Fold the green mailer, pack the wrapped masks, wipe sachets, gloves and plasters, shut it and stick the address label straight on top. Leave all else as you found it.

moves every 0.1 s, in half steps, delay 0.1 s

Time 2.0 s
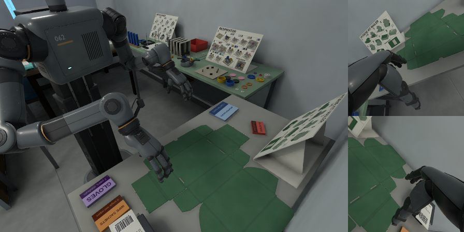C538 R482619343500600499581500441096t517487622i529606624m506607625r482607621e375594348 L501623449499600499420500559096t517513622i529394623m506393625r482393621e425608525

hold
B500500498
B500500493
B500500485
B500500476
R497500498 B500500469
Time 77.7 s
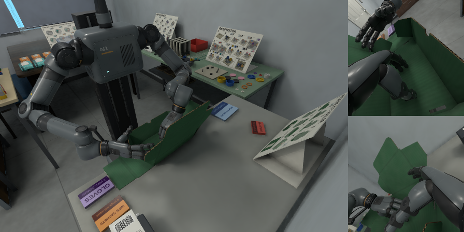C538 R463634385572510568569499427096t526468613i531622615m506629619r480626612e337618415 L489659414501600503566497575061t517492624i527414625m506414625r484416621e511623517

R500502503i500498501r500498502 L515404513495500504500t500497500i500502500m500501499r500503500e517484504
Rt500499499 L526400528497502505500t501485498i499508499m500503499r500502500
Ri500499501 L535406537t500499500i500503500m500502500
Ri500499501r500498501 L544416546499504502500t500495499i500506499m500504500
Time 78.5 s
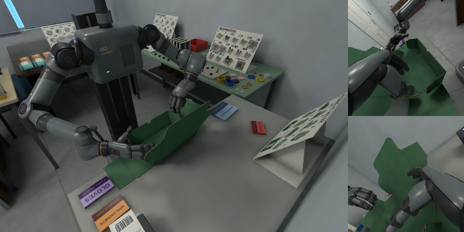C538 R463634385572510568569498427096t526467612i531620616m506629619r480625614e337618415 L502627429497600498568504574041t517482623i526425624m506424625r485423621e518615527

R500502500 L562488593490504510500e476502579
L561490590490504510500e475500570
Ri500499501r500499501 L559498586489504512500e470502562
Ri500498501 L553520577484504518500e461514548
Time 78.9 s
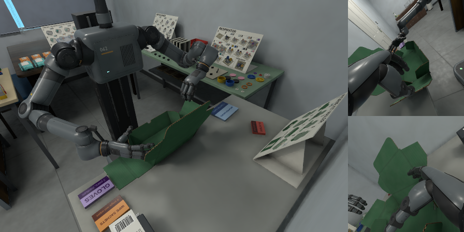C538 R463634385572510568569499427096t526467612i531621615m506629619r480625613e337618415 L515624449490599489568515571043t517483623i526424625m506423625r485423621e514615545

Ri500499501 L545540564477506525500
Rr500498501 L539550552475506529500
L532552542476504527500
Ri500502499r500498501 L519556525476502527500
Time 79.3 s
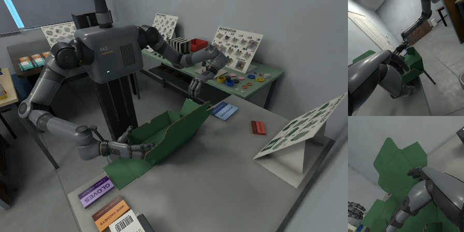C538 R463634385572510568569499427096t526467612i531620616m506629619r480624614e337618415 L525631463470592473566540564043t517483623i526424625m506423625r485423621e505620553

Rr500499501 L505560506476500527500
Ri500502499 L483562483475500524500
Ri500502499 L465560466479500522500
Ri500502499 L472538473488500514500
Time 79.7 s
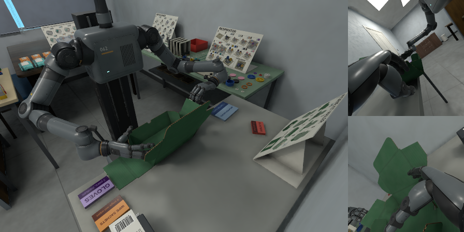C538 R463634385572510568569499427096t526467612i531622615m506629619r480624614e337618415 L525642463455579459557561555043t517483623i526424625m506423625r485423621e497627551

L488512489
hold
Ri500501499
hold
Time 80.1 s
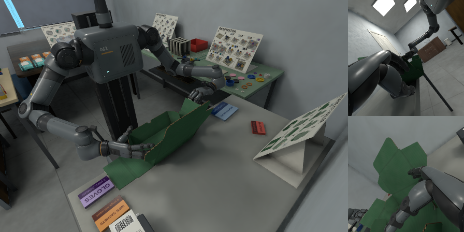C538 R463634385572510568569498427096t526467612i531624614m506629619r480624614e337618415 L521647460450574455554567551043t517483623i526424625m506423625r485423621e494629548

Ri500502498
Ri500502498 L499500502
L498498503
hold
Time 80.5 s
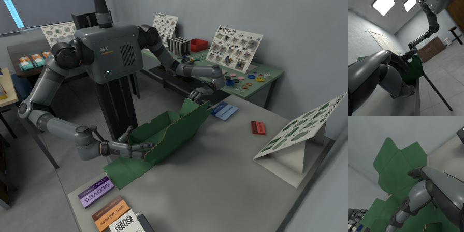C538 R463634385572510568569499427096t526467612i531621616m506629619r480624614e337618415 L521647460451574455554567551043t517483623i526424625m506423625r485423621e494629549

Ri500502498
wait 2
Ri500502498 L491490489
L481478479
L477474477
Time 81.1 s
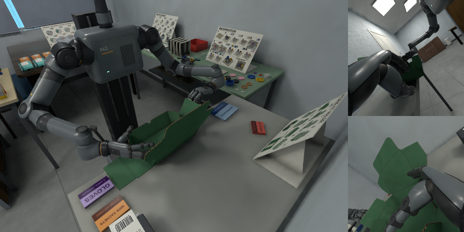C538 R463634385572510568569499427096t526467612i531619617m506629619r480624614e337618415 L520646459451574455553567551043t517483623i526424625m506423625r485423621e494629549

R496502502i500502499 L476476478
R484502516 L478484482
R473504528 L483492486
R468510531500496500500i500502499 L489496492
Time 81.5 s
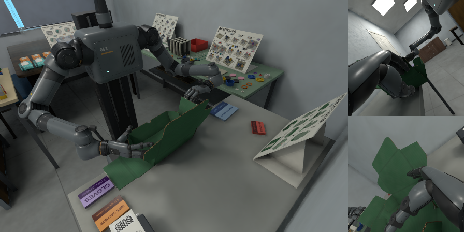C538 R462634386572510568569499427096t526467612i531620617m506629619r480624614e336617416 L515641455451574455554567551043t517483623i526424625m506423625r485423621e493630548

R470516528495490497500i500502499
R477524518486484492500
R485532511478482489500i500502498
R490536507476488485500r500499501
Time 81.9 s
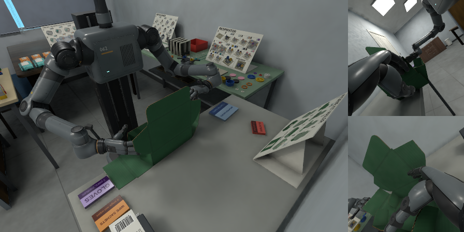C538 R456637392568512572573492432096t526467612i531622616m506629619r480625614e334620422 L514640454451574455554567551043t517483623i526424625m506423625r485423621e493630548

R493538507477496481500e526534528
R495540507478500479500
R499540504481500482500i500502498
R500530503493500490500
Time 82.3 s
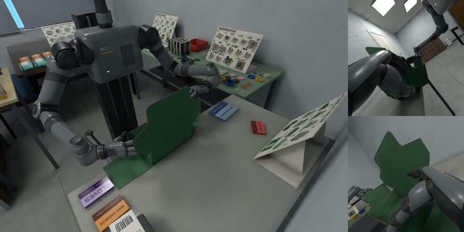C538 R454643393568517572572466440096t526467612i531620617m506629619r480628612e340627428 L513640454451574455554567551043t517483623i526424625m506423625r485423621e493630548

Ri500502499r500497502
hold
hold
R500512500505500506500i500502499
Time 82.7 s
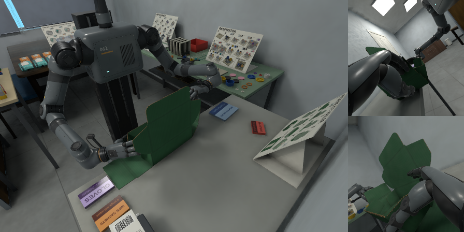C538 R454645394569517570569457442096t526467612i531620617m506629619r480629612e343630431 L513640454451574455554567551043t517483623i526424625m506423625r485423621e493630548

Ri500502499
Ri500502499r500498502 L502502497
Rt500499500i500502499
Ri500502499r500497502 L502502497
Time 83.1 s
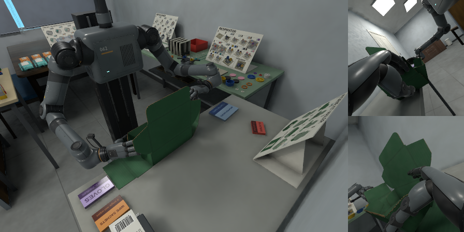C538 R454645394569517570569457442096t526468612i531623615m506629619r480630611e343630431 L514640454451574455554567551043t517483623i526424625m506423625r485423621e493630548

Ri500502499
Rt500501500
Rt498502502
Rt495507504i500501499r500498501
Rt495513507
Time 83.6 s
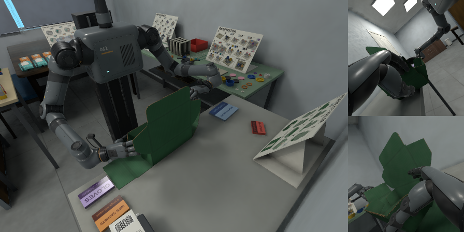C538 R454645394569517570569457442096t526468612i531624614m506629619r480630611e343630431 L514640454451574455554567551043t517483623i526424625m506423625r485423621e493630548

Rt495509504
Rt495509504
Rt496504502i500502499
Rt496501501r500498502
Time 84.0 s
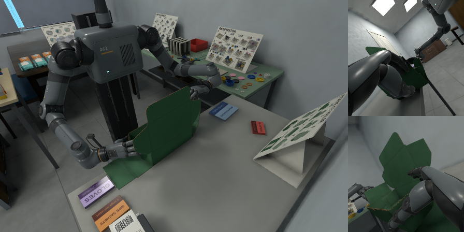C538 R454645394569517571570457443096t521479619i531622615m506629619r480631610e343630431 L514640454451574455554567551043t517483623i526424625m506423625r485423621e493630548

Rt497499499
Rt499499500i500502499r500498501
Rt496506502r500497502
hold
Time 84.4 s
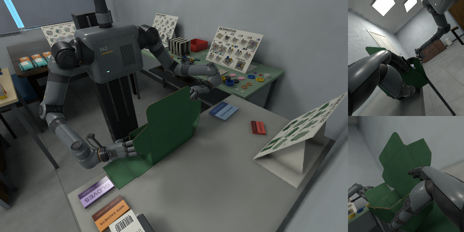C538 R454645394569517570570457442096t517479619i531624614m506629619r480631610e343630431 L514640454451574455554567551043t517483623i526424625m506423625r485423621e493630548

Rr500499501
Rt499503501
Rt500502501
Rt506496499r500499500
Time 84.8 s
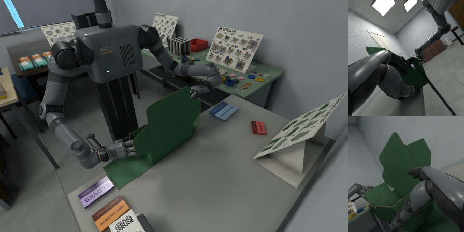C538 R454645394569517570570457442096t515483620i531624614m506629619r480632609e343630431 L514640454451574455554567551043t517483623i526424625m506423625r485423621e493630548

Rt506495498
Rt506498500r500500501
Rt506499500r500500501
Rt506498499
